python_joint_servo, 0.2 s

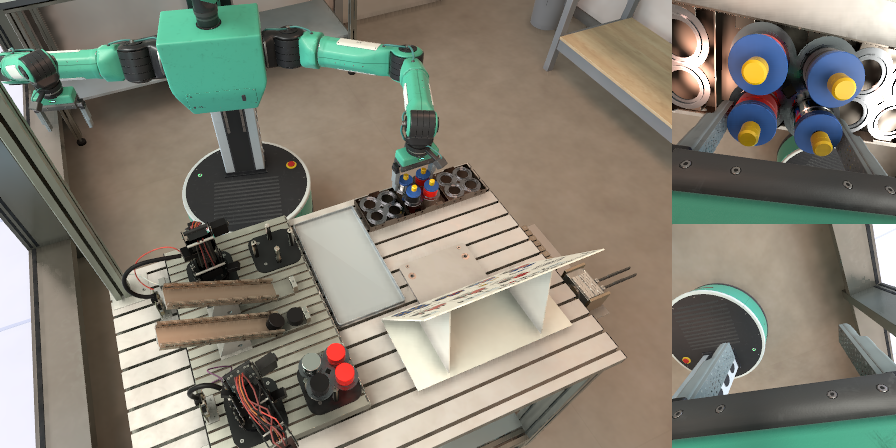R joints 107 98 -73 134 -67 116 -139, 295 -448 923, -1 -1 -100, 0 -100 1, 110. L joints 97 63 -86 75 -89 101 -154, 627 547 860, -1 0 -100, 25 -97 0, 102. Torso joints 414. Base. Camera 1591 198 1926, -62 8 -78, 14 99 -1
right.servo_j([1.869, 1.717, -1.282, 2.343, -1.170, 2.021, -2.432])
right.gripper.move(0.110)
left.servo_j([1.700, 1.107, -1.506, 1.303, -1.559, 1.762, -2.690])
left.gripper.move(0.102)
torso.move(0.414)
base.move(0.000, 0.000, 0.000)

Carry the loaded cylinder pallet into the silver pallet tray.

left.servo_j([1.699, 1.121, -1.504, 1.293, -1.567, 1.762, -2.715])
left.gripper.move(0.085)
